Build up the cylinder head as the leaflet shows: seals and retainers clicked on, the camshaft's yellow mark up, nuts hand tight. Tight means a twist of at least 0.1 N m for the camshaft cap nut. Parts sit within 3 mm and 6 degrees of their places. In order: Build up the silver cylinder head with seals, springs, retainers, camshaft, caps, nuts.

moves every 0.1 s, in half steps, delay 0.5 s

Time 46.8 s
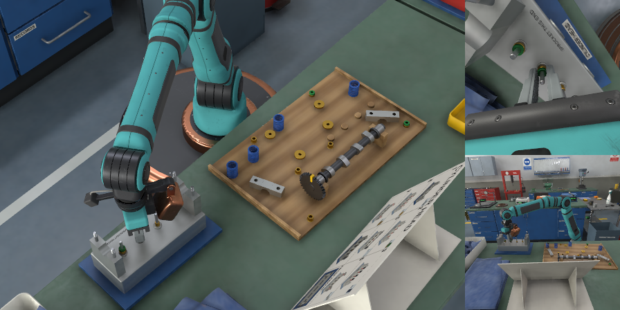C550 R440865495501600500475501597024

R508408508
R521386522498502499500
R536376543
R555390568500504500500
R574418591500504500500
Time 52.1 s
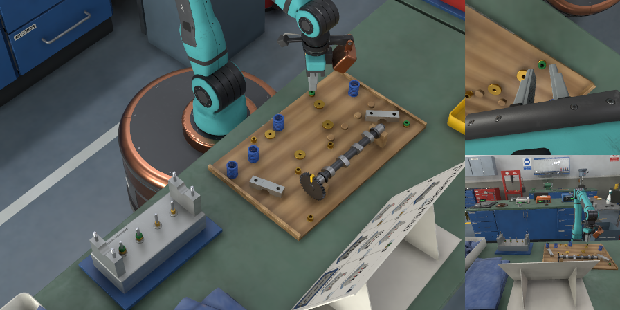C550 R548876620500600500502500600024

R498500502500500500476
hold
hold
hold
R500496500
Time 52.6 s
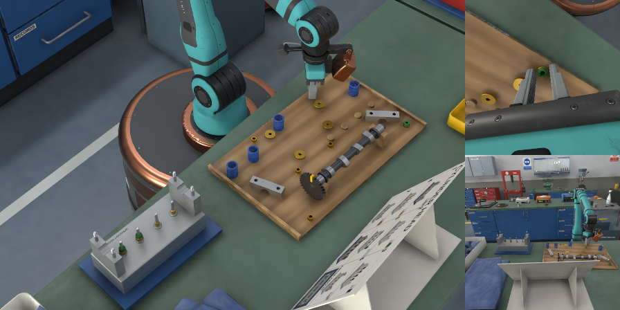C550 R548882620500600500502500600024

R500480498
R500462498
R498448498
R498446500
R498458500
hold
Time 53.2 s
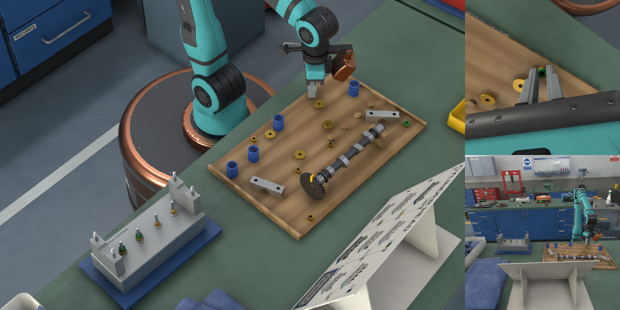C550 R548883620500600500502500600014

hold
hold
hold
R498480502
R496460498
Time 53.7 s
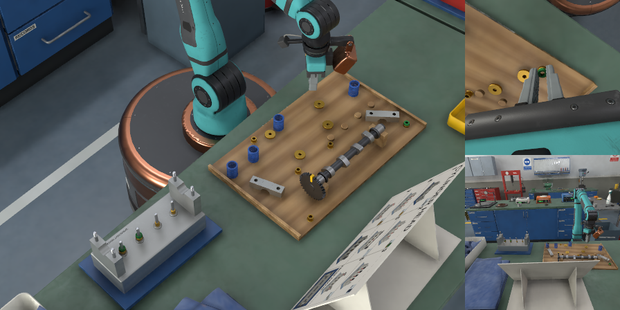C550 R548875620500600499502501600014

R482434484
R465418465
R443424439500502500500
R423442415500504500500
R410460399500506500500
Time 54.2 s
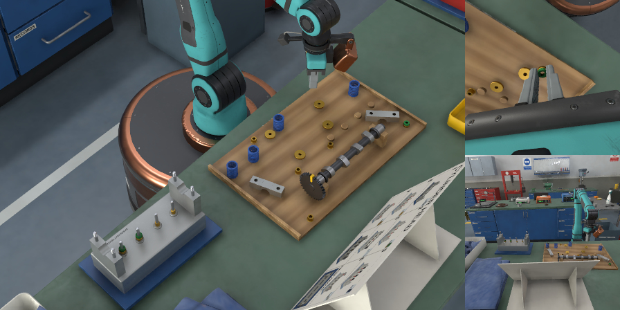C550 R548872620500600500502500600014

R404470390
R401474387500506502500
R400474386498508502500
R399476388498508502500
R400476389498508502500
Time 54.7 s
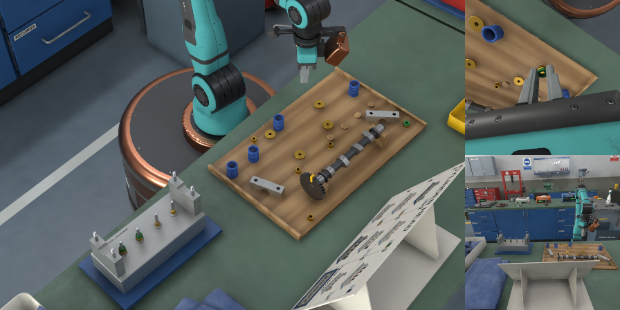C550 R540859610501600500503500600014

R400474388498508502500
R399474387498508502500
R400472388498508502500
R402472387500508502500
R401472388500508502500
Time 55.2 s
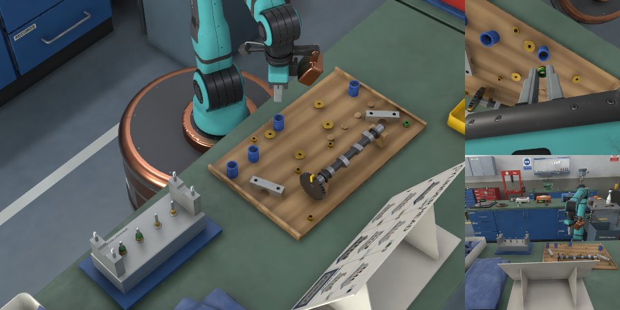C550 R521854588502600500508500600014

R400474385500508502500
R398472386498508502500
R401472387498508502500
R402470387498508502500
R402472386498508502500
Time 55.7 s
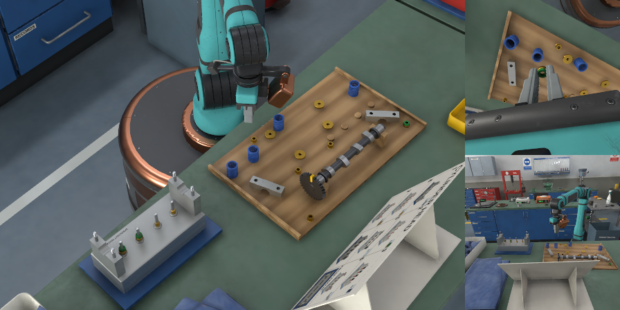C550 R503849567501600500513500599014

R403472387498508502500
R402472390500508500500
R403472391500508500500
R403472389500508500500
R404476390498508502500
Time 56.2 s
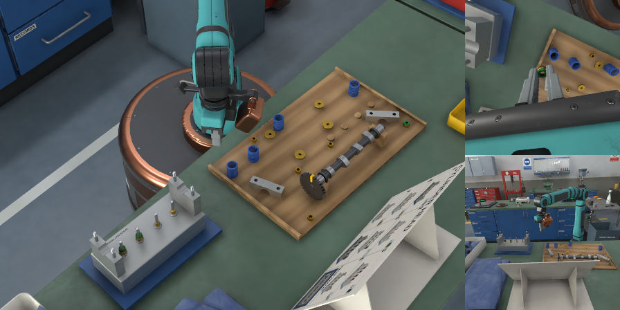C550 R484844544501600500518500598014

R407486392499508502500
R417516403
R428548419498506500500
R448572445
R467576471
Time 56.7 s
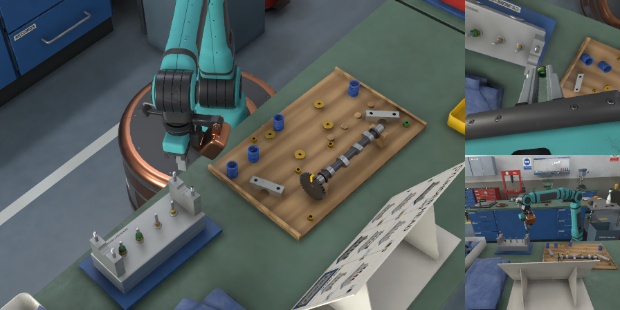C550 R465839522501600500523499597014

R485560490
R494540500
R496524501
R499516502
R499512502
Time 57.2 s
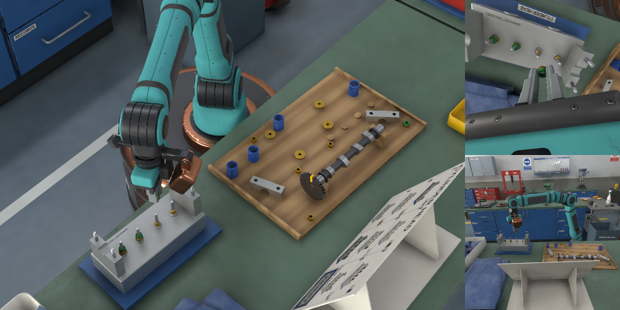C550 R451845505501600500527500596014

R501508502
R501506502
hold
hold
hold
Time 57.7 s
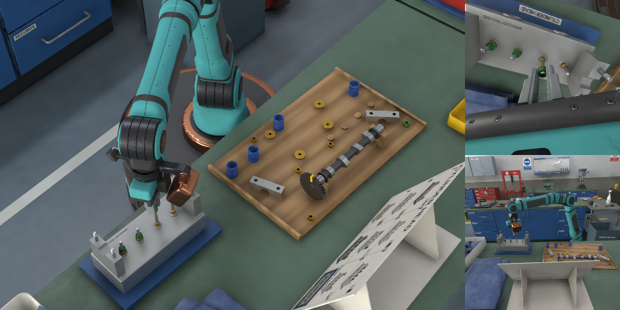C550 R450853504500600499527500596014

hold
hold
R499496504
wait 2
R499502504
R499510504
R501516504
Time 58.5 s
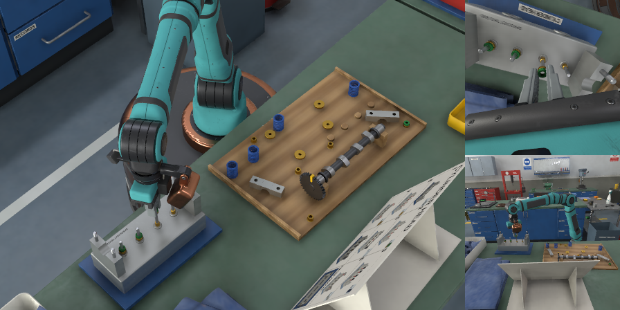C550 R450854504500600499527500596014

R501518504
R501518502
R501516502
hold
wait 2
R499502502
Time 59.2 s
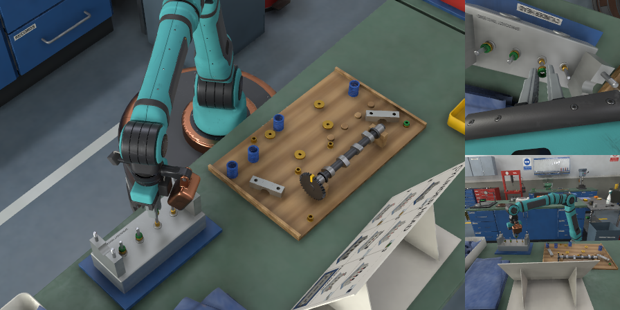C550 R450857504500600500527500596014

R499496502
R499490502
R499484502
R499478502
R499478502
hold
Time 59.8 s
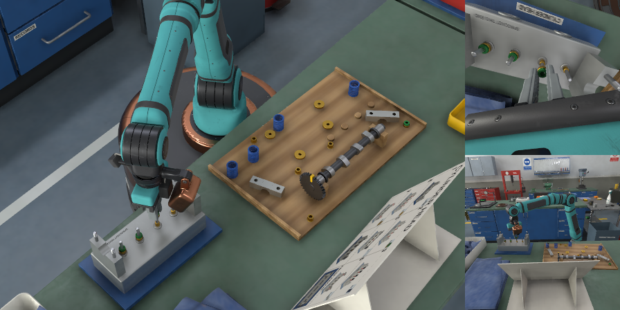C550 R450858504500600499527501596014

hold
hold
hold
R501502502
R501508502
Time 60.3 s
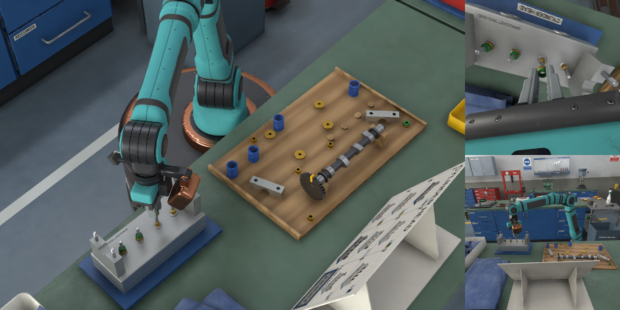C550 R450855504500600499527501596014

R501512502
R499514502
R499514502
R499514502
hold
R499504504
hold
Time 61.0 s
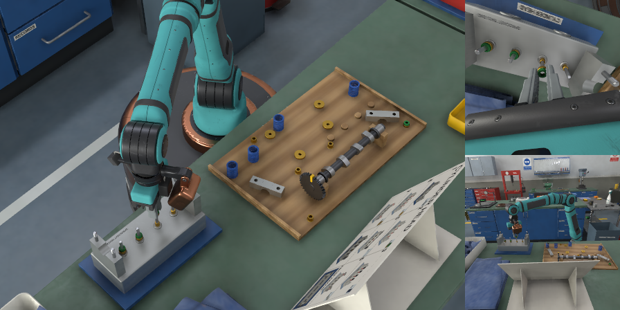C550 R450856504500600499527500596014

hold
hold
R499512502
R499526502
R499532502
